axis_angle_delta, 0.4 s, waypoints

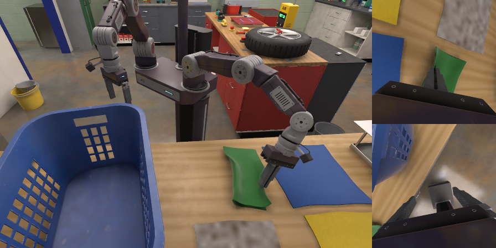R 404 46 1108, 0 0 -100, 0 -100 0, 110. L 264 677 945, 42 -7 -90, 62 -71 34, 5. Camera 779 731 1570, -60 -50 -63, -65 76 1

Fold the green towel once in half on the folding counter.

right position: 0.0 0.0 0.0; rotation: 0.85 -0.53 -0.09 0.1
left position: -0.6 0.8 2.1; rotation: 0.02 1.00 -0.05 0.4; gripper: 3.1
